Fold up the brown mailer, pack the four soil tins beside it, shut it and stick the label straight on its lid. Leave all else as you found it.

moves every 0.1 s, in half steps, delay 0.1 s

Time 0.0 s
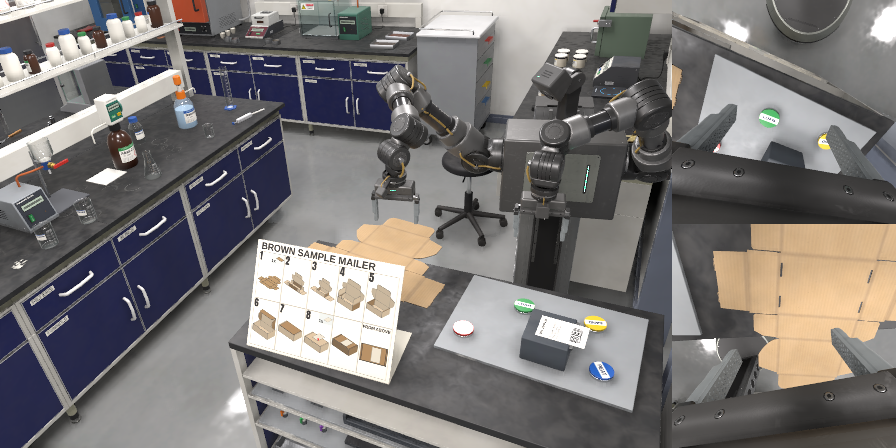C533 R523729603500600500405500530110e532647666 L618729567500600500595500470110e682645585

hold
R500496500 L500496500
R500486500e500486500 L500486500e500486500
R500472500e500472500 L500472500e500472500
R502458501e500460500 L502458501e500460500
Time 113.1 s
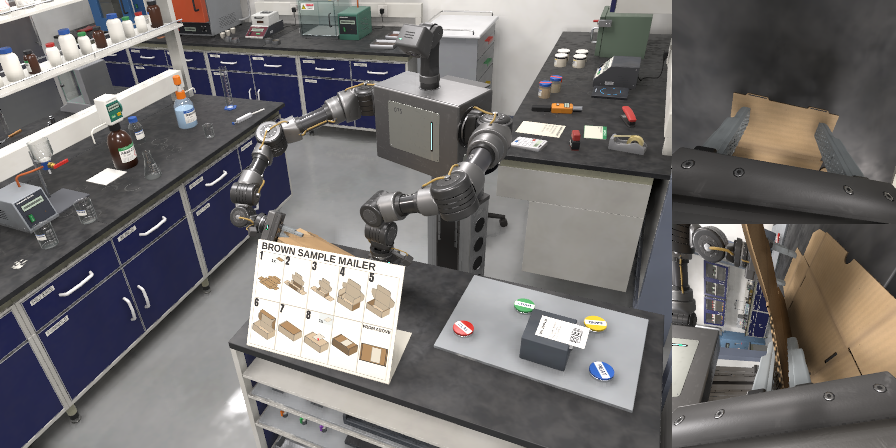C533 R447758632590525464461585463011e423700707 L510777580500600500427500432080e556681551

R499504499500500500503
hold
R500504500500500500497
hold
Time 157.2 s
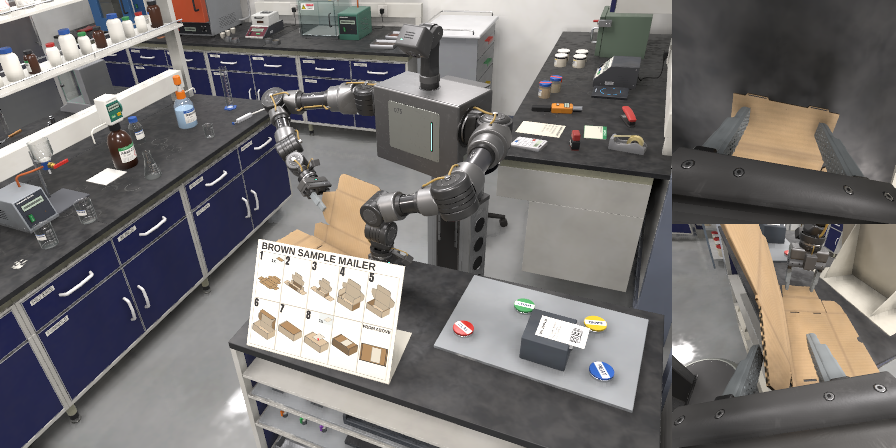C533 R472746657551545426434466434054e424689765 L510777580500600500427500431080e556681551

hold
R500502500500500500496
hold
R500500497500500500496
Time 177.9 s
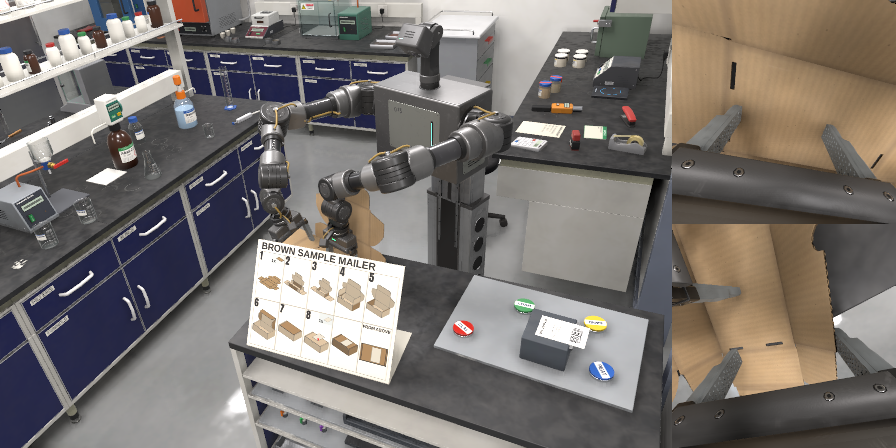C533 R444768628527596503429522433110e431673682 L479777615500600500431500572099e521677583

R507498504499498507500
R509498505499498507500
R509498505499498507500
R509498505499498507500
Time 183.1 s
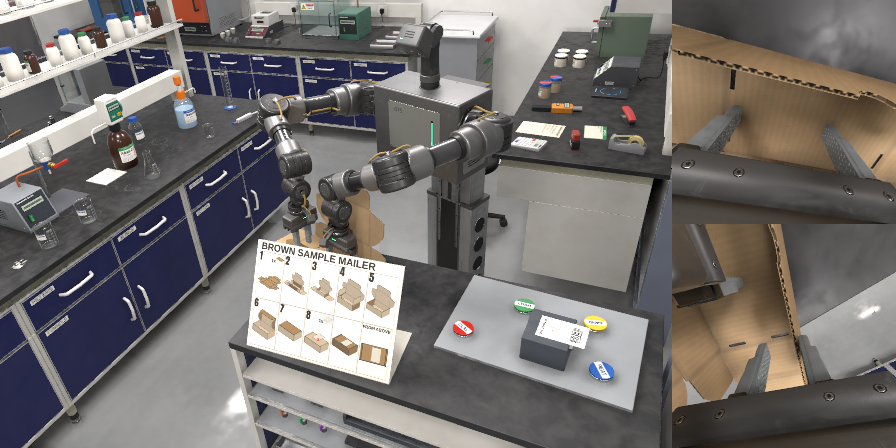C533 R447764632499600499428499431036e431667683 L479777615500600500431500572099e521677583

R506508508
R506508508501500499503
R506508505
R506508505
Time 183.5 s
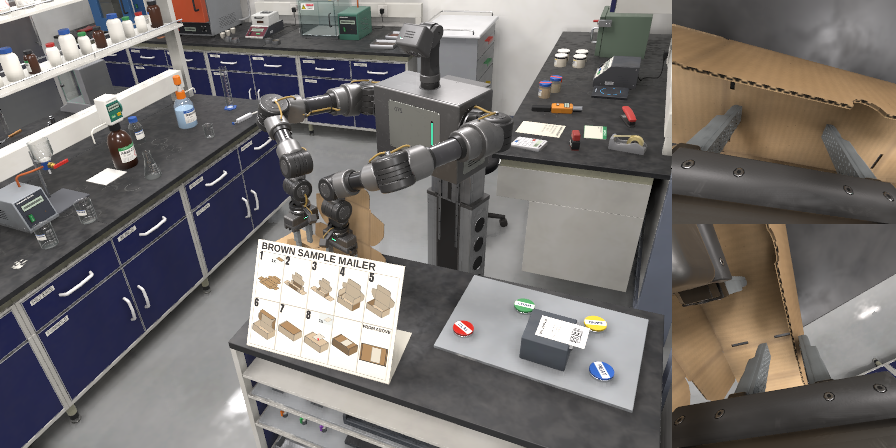C533 R448765633499600499428498431036e431667684 L479777615500600500431500572099e521677583

R506510505501498499496
R506510505
R505510507501500499497e501498499
R505508507
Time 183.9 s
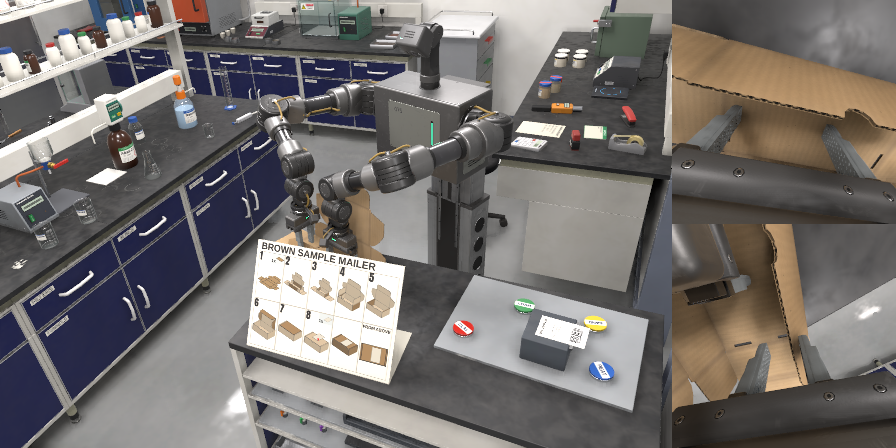C533 R449766634499600499428498431036e430668684 L479777615500600500431500572099e521677583

R505510507
R505510507
R505510507
R505512507
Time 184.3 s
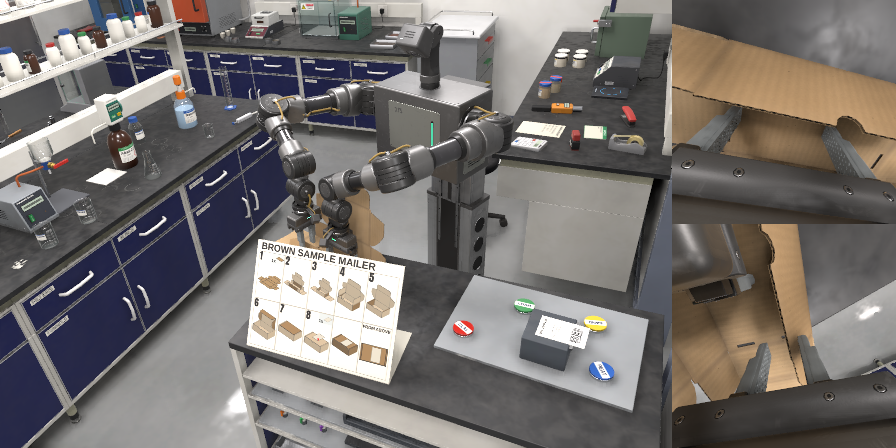C533 R450767635499600499428498431035e430667684 L479777615500600500431500572099e521677583

R505512507
R503512506
R503510503
R503508503
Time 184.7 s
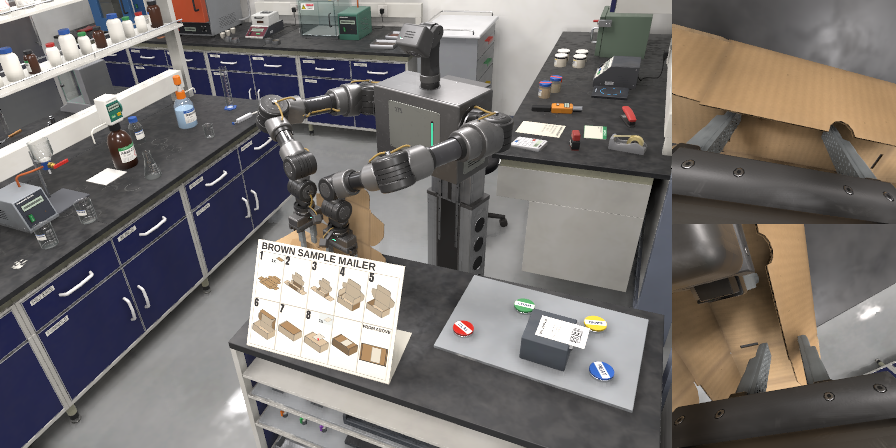C533 R451768636499600499428498431035e430668684 L479777615500600500431500572099e521677583

R502508504
hold
R500508503
hold
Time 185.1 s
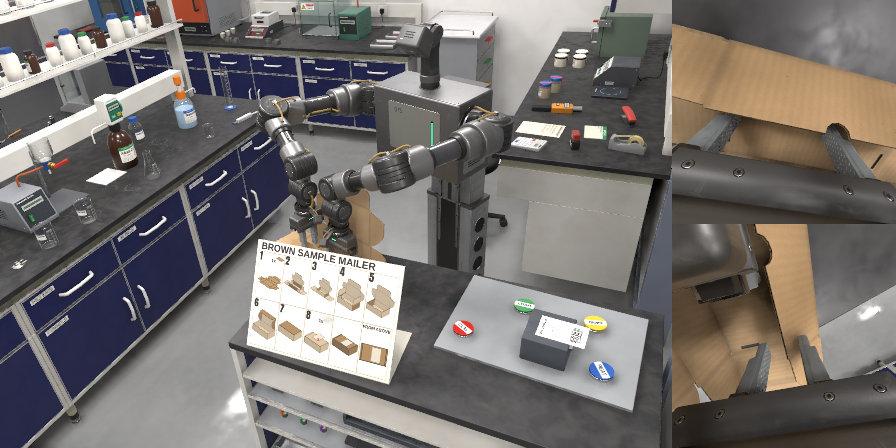C533 R452768636499600499428498431035e430669685 L479777615500600500431500572099e521677583

hold
hold
hold
hold
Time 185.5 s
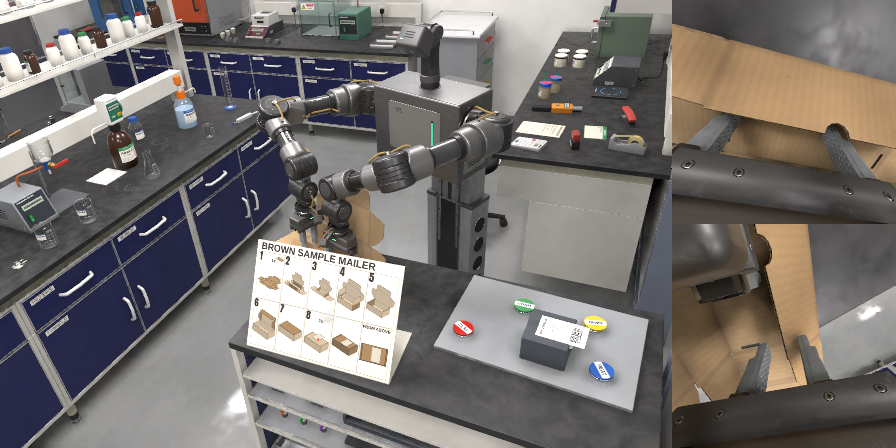C533 R452768636499600499428498431035e430669685 L479777615500600500431500572099e521677583

hold
hold
hold
hold
R500508503
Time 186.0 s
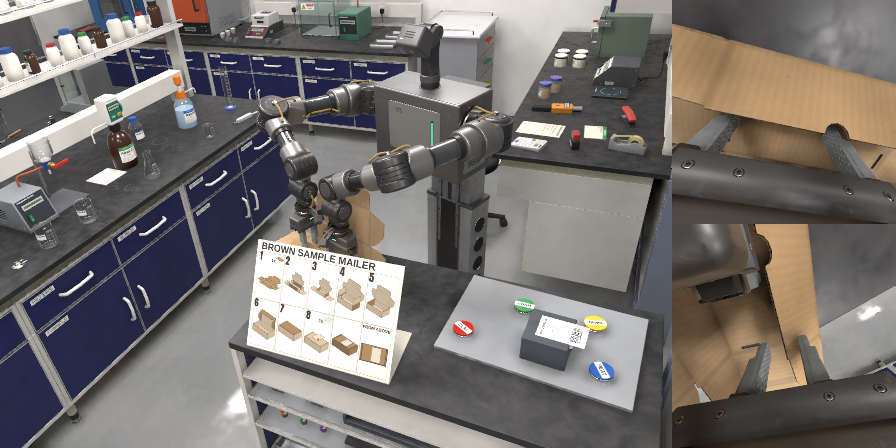C533 R452768636499600499428498431035e430669685 L479777615500600500431500572099e521677583

hold
hold
R500508503
hold
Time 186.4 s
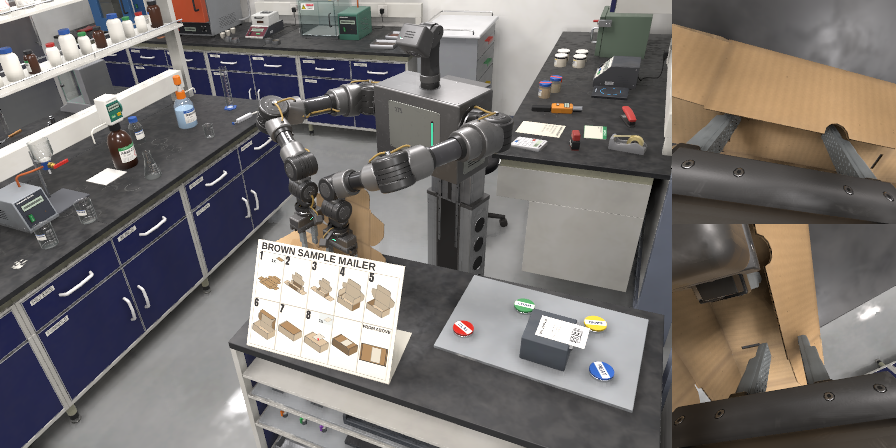C533 R452769636498600499428498431035e430669685 L479777615500600500431500572099e521677583

R500508503
hold
hold
R500508503
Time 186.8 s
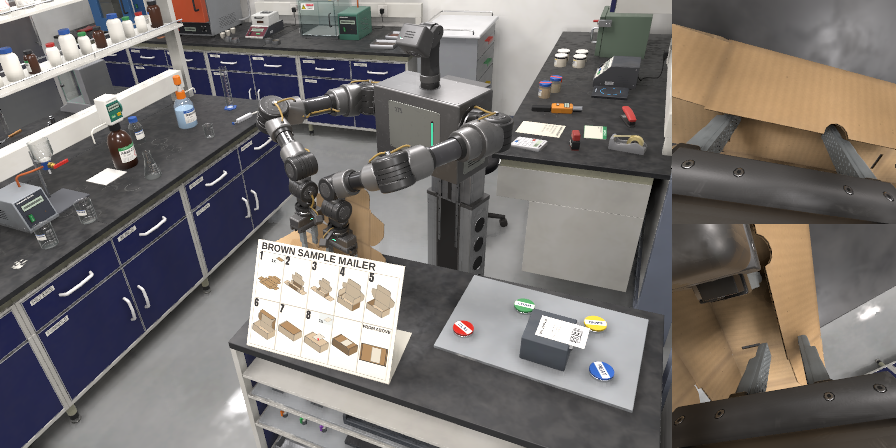C533 R452769636498600499428498431035e430669685 L479777615500600500431500572099e521677583

hold
hold
hold
hold
hold
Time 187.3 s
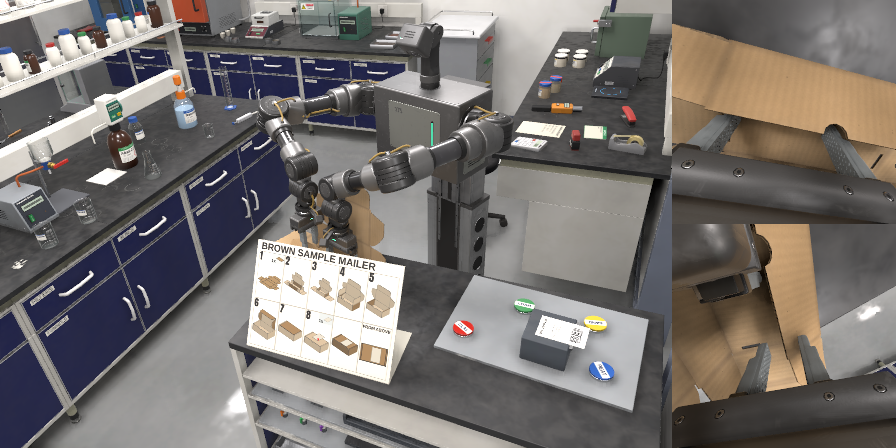C533 R452769636498600499428498431035e430669685 L479777615500600500431500572099e521677583

hold
hold
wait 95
R499504501
R497502500
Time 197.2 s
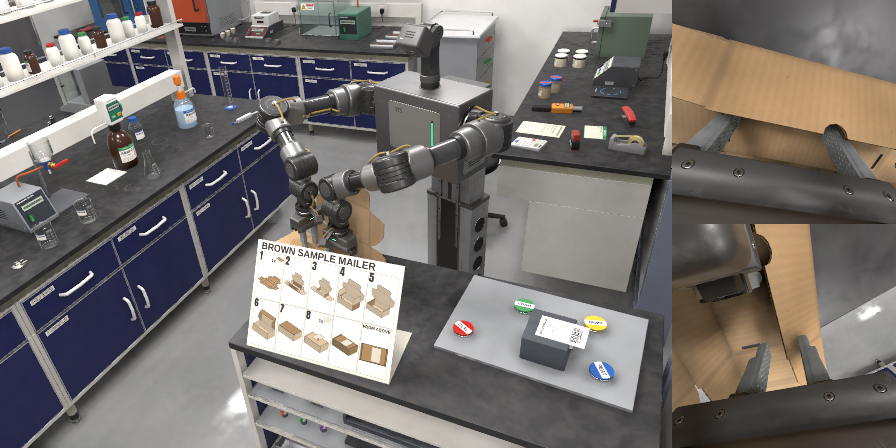C533 R452769636499600499428498431035e430669685 L479777615500600500431500572099e521677583

R496500499
R494498497
R494496495
R493496493
